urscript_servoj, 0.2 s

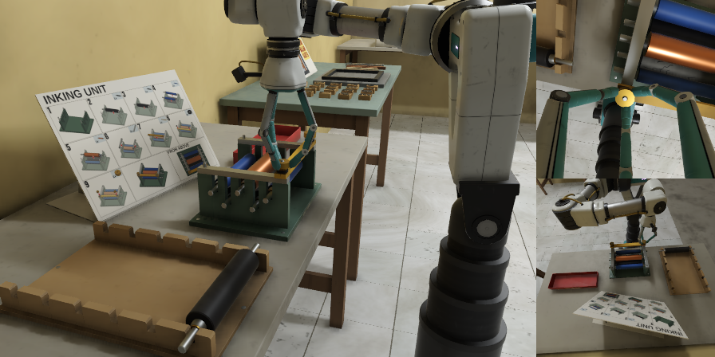R joints 100 27 -85 116 -84 94 20, 376 4 153, 0 0 -100, -35 -94 0, 21, tips 0 -18 198, 14 8 199, -14 9 199. Torso joints 278. Camera 179 836 457, 24 -90 -37, -97 -26 0
servoj([1.7479, 0.4692, -1.4899, 2.0328, -1.4584, 1.6473, 0.3549])
rq_move(225)
set_thumb([0.000, -0.018, 0.198])
set_index([0.014, 0.008, 0.199])
set_middle([-0.014, 0.009, 0.199])
set_torso([0.278])

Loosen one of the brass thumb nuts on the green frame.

servoj([1.7304, 0.4656, -1.4687, 2.0356, -1.4652, 1.6652, -0.1877])
rq_move(172)
set_thumb([0.000, 0.024, 0.179])
set_index([-0.036, -0.021, 0.166])
set_middle([0.030, -0.026, 0.169])
set_torso([0.279])
